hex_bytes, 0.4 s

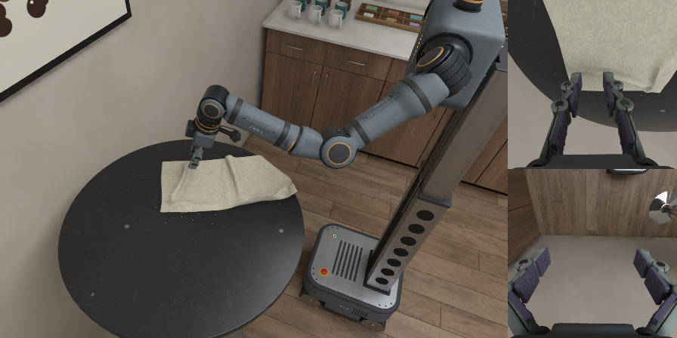R 371 490 1387, 0 100 0, -38 0 -93, 106. L -135 756 746, -30 95 8, 7 10 -99, 29. Camera 1908, 4 73 69, 100 -5 0

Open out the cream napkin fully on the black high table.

7F97FF8028008008000005F975295E7A1694757B98
